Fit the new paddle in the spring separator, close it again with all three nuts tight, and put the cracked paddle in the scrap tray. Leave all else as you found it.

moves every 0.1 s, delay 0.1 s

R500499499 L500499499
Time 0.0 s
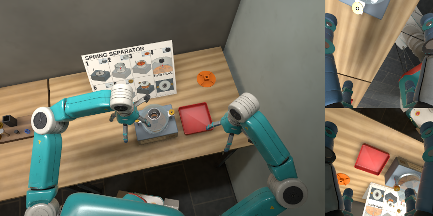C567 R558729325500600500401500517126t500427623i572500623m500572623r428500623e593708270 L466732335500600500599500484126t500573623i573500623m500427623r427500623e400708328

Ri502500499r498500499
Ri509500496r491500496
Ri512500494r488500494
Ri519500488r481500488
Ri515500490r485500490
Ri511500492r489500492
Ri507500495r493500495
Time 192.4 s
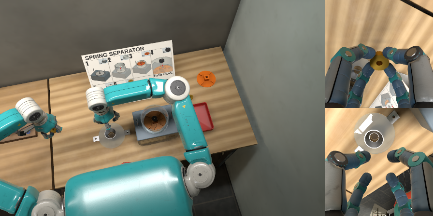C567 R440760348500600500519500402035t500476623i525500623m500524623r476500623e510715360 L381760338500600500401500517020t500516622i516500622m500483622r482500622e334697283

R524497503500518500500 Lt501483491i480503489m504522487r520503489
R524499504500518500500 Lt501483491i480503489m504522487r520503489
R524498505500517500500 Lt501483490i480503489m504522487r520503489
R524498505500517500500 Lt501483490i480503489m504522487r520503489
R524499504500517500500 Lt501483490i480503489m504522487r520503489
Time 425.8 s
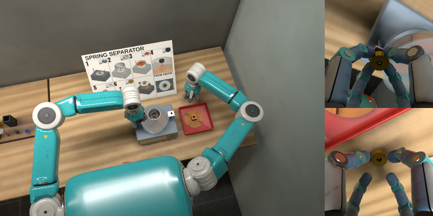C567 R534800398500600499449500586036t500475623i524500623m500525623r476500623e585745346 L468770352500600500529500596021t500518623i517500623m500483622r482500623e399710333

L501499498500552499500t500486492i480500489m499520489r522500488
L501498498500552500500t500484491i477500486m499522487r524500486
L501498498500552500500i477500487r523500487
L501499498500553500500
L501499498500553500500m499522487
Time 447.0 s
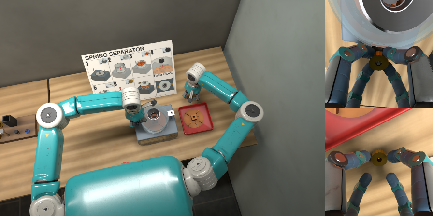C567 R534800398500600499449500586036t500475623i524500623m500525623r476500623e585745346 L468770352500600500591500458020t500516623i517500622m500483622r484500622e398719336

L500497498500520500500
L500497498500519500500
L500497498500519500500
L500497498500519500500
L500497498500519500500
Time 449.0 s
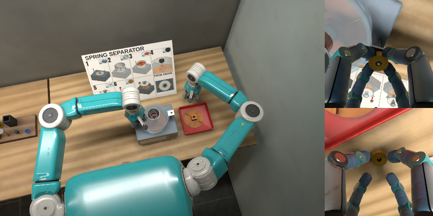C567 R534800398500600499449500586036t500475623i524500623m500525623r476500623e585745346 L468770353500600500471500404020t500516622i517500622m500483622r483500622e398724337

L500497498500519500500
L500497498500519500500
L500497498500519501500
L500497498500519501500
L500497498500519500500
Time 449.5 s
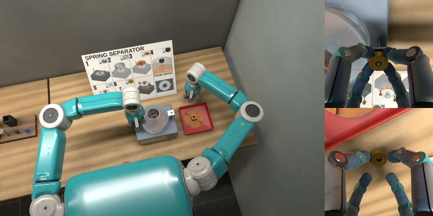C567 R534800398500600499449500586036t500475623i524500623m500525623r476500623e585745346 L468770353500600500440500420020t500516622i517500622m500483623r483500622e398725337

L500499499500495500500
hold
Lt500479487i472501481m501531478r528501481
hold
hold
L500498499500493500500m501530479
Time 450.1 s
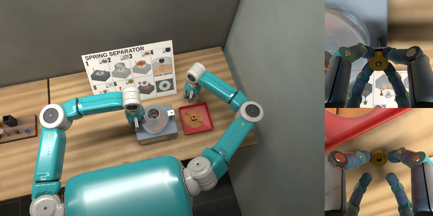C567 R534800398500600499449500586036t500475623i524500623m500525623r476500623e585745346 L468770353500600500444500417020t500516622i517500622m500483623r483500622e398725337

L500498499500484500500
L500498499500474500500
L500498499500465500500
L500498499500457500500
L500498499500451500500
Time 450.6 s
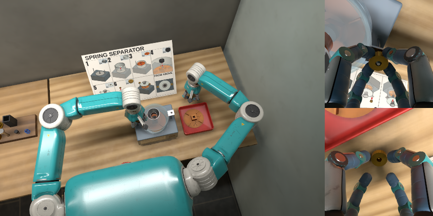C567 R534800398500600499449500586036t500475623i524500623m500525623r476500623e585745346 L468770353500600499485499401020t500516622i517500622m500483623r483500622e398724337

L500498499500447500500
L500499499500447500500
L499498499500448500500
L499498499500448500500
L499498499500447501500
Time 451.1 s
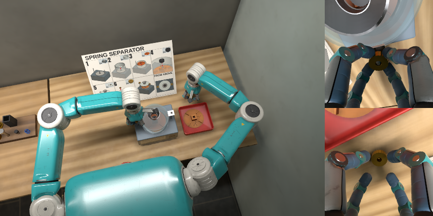C567 R534800398500600499449500586036t500475623i524500623m500525623r476500623e585745346 L468770352501600499579499439020t500516622i517500622m500483622r484500622e398721336

L499498498500447501500
L499498498500447500500
L499498498500447500500
L500498498500447500500
L500498498500447500500
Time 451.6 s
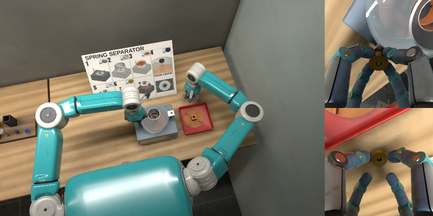C567 R534800398500600499449500586036t500475623i524500623m500525623r476500623e585745346 L468770352500600500597500523020t500516622i517500622m500483622r484500622e398718335

L500498498500447500500t500479488i472500482m501530479
L500498498500448500500
L500498498500448500500
L500498498500447500500
L500498498500447500500
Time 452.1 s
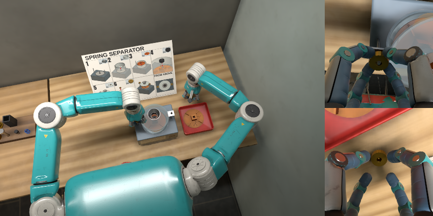C567 R534800398500600499449500586036t500475623i524500623m500525623r476500623e585745346 L468770353501600500526499596020t500516623i517500622m500483622r483500622e398712334

L500498498500447500500
L500498498500448500500
L500498498499447500500
L500498498499447500500
L500498498500448500500
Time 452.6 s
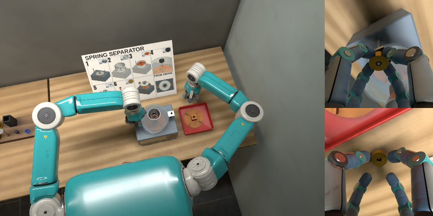C567 R534800398500600499449500586036t500475623i524500623m500525623r476500623e585745346 L468770353500600500435500576020t500516623i517500622m500483622r483500622e399707332

L500499498500447500500
L500499498500449500500
L500498498500457500500m501530479
L501498498500468500500
L501498498500482500500
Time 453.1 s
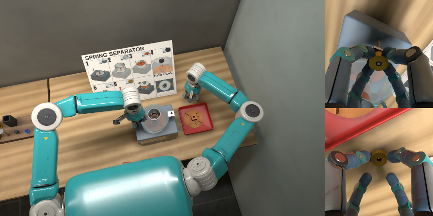C567 R534800398500600499449500586036t500475623i524500623m500525623r476500623e585745346 L468770353500600500400500503020t500516623i517500622m500483622r483500622e401701329

Lm501531478
hold
hold
R500499499 Lm501530479
R500502499
R501504499 Lm501531478
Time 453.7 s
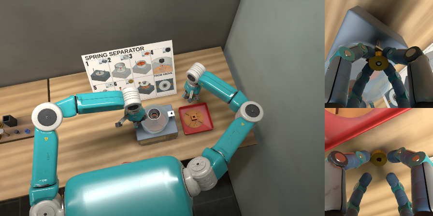C567 R534801398500600499449500586036t500475623i524500623m500525623r476500623e585745346 L468770353500600500400500498020t500516623i516500622m500483622r483500622e402701329

R501504498
R500504498
R499504499
R499504499
R500504499
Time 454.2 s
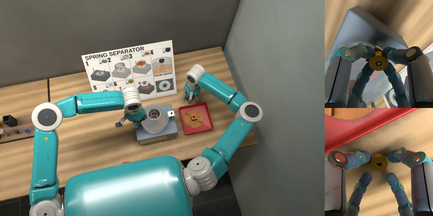C567 R534804398500600499449500586036t500475623i524500623m500525623r476500623e585747346 L468770353500600500400500498020t500516623i516500622m500483622r483500622e402701329

R500505499
R500504499
R500504499
R500504499
R500503499
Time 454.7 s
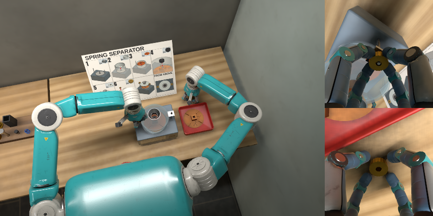C567 R534807398500600499449500586036t500475623i524500623m500525623r476500623e585748346 L468770353500600500400500498020t500516623i516500622m500483622r483500622e402701329

R500500499501500499500
hold
R500498498500500500500
hold
Rt500502500i499500501m500498500r501500501
Rt500505500i491500501m500494500r509500501
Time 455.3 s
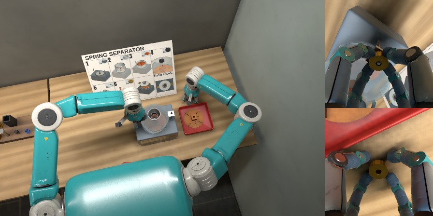C567 R534807398500600500449500586036t500475623i524500623m500525623r476500623e585748346 L468770353500600500400500498020t500516623i516500622m500483622r483500622e402701329

Rt500505500i490500500r505500500
Rt500505500i494500500m500494500r506500500
Rt500505500i496500499m500494499r505500499
Rm500498499r502500499
Rt500504498i490500496m500491496r509500496
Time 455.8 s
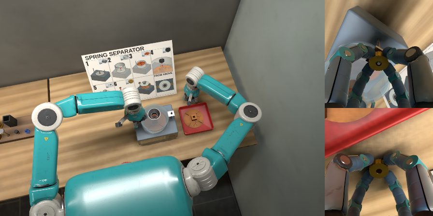C567 R534807398500600500449500586024t500482623i518500624m500519624r481500624e585748346 L468770353500600500400500498020t500516623i516500622m500483622r483500622e402701329

Rt500510494i481500490m500482490r518500490
Rt500515491i474500484m500474485r526500485
Rm500476486
Rr524500486
hold
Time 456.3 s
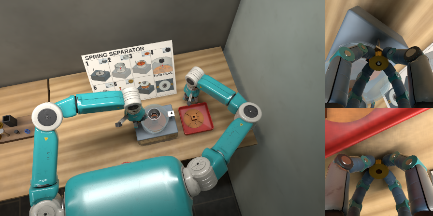C567 R534807398500600500449500586020t500484622i516500623m500517623r483500623e585748346 L468770353500600500400500498020t500516623i516500622m500483622r483500622e402701329

hold
R501493499
R501488499
R501484500
R500481499
R500477499
R501474499
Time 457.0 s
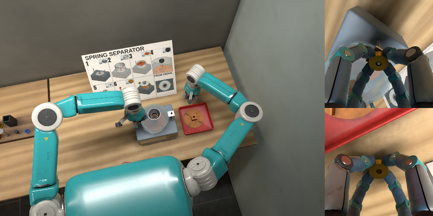C567 R534801398500600500449500586020t500484622i516500623m500517623r483500623e585745346 L468770353500600500400500498020t500516623i516500622m500483622r483500622e402701329

R501472499500497500500
R500471499500494500500
R498470498500492500500
R497469496500492500500
R495469492500492500500
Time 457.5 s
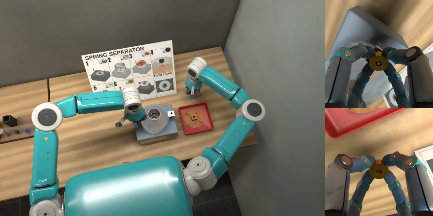C567 R534788398500600500442500582020t500484622i516500623m500517623r483500623e585740346 L468770353500600500400500498020t500516623i516500622m500483622r483500622e402701329

R493470488500491500500
R490472483500491500500
R487476480500491500500
R485480477500491500500
R483482475500491500500
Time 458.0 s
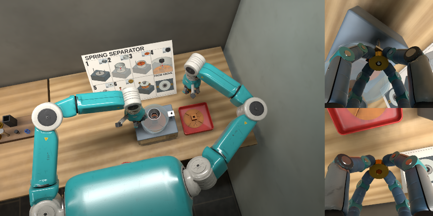C567 R529772390500600500429500570020t500484622i516500623m500517623r483500623e584733347 L468770353500600500400500498020t500516623i516500622m500483622r483500622e402701329

R483485474500491500500
R482487474500492501500
R483487475500492501500
R484487476500492500500
R485488476500492500500
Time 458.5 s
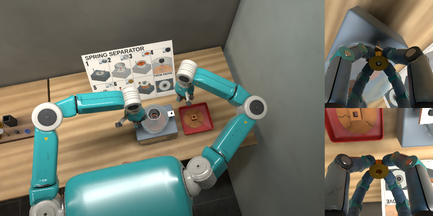C567 R520766378500600500419499559020t500484622i516500623m500517623r483500623e583731347 L468770353500600500400500498020t500516623i516500622m500483622r483500622e402701329

R485490478500493500500
R486491479500494500500
R487493481499495500500
R488495482
R489496484500499500500
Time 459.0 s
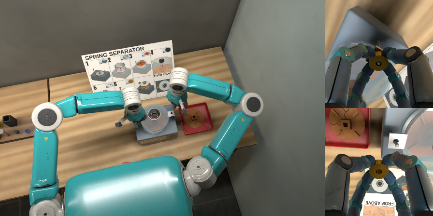C567 R511761366500600500412500548020t500484622i516500623m500517623r483500623e578729351 L468770353500600500400500498020t500516623i516500622m500483622r483500622e402701329

R491498486
R493500489
hold
R499499497 Li473499483m501531478r528499481
hold
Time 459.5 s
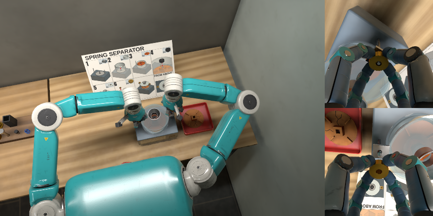C567 R508761361500600500412500548020t500484622i516500623m500517623r483500623e576729353 L468770353500600500400500498020t500516623i517500622m500483622r483500622e402701329

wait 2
R500501499
R500503499500499500500
R500504499500498500500
R500504499e502501499
R500504499500499500500e502500499 Le501498499
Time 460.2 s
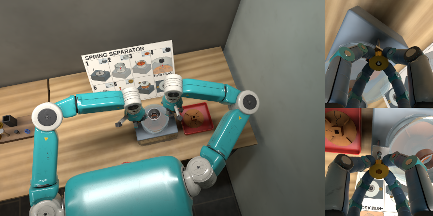C567 R507763361500600500411500546020t500484622i516500623m500517623r483500623e576730352 L468770353500600500400500498020t500516623i517500622m500483622r483500622e401701329

R500504498
R500504498500499500500
R500504499500499500500
R500502500
hold
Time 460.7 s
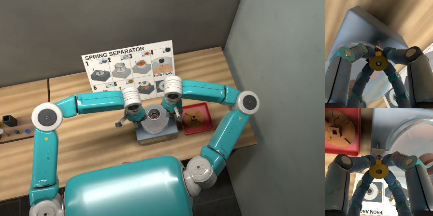C567 R507766361500600500411500545020t500484622i516500623m500517623r483500623e577731352 L468770353500600500400500498020t500516623i517500622m500483622r483500622e402700329

R500500498
R500501498 Li473499483m501531477r528499481
Li473499483m501531477r528499481
R500498499 L500499499500500500500i473499483m501531477r529499481
Li473499483m501531478r529499481
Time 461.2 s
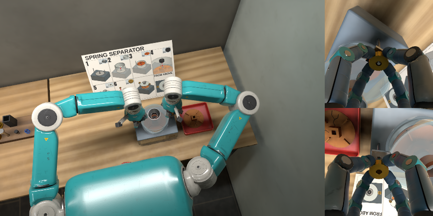C567 R507767361500600500411500545020t500484622i516500623m500517623r483500623e577731352 L468770353500600500400500498020t500516623i517500622m500483622r483500622e402700329

Lt500480488i473499483m501531478r528499481
Li473499483m501531478r528499481
Li473499483m501531477r528499481
Rm500477487 Li473499483m501531477r528499481
Li473499483m501531477r528499481
Li473499483m501531477r528499481
Li473499483m501531477r528499481
Li473499483m501531477r528499481
Li473499483m501531477r528499481
Li473499483m501531477r528499481
Li473499483m501531477r528499481
R501499498 Li473499483m501531477r528499481
Li473499483m501531477r528499481
R501500498 Li473499483m501531477r528499481
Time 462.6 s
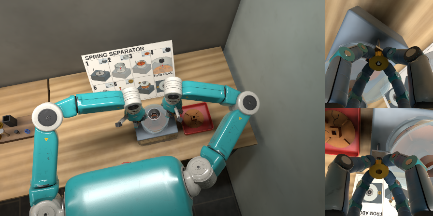C567 R508767361500600500411500545020t500484622i516500623m500517623r483500623e577731352 L468770353500600500400500498020t500516623i517500622m500483622r483500622e402700329

R500501499 Li473499483m501531477r528499481
R500501499 Li473499483m501531477r528499481
R500501498 Li473499483m501531477r528499481
R500501498 Li473499483m501531477r528499481
R500501499 Li473498483m501531477r528499481
